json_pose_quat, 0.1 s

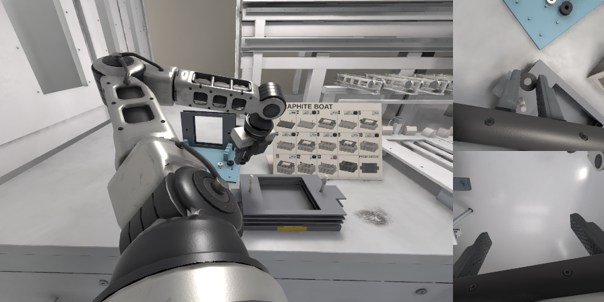R 160 -554 1023, 0 0 -100, 0 100 0, 110. L 215 539 985, -12 42 -90, 96 27 0, 23. Base. Head 77 28. Camera 61 89 1260, 20 86 -47, 97 -23 0
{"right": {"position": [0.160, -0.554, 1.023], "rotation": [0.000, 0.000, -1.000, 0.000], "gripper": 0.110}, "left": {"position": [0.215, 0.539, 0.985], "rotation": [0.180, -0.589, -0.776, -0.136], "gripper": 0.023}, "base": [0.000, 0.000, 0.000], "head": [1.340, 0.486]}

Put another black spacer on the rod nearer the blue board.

{"left": {"position": [0.232, 0.493, 0.980], "rotation": [0.181, -0.578, -0.784, -0.133], "gripper": 0.000}, "head": [1.338, 0.486]}
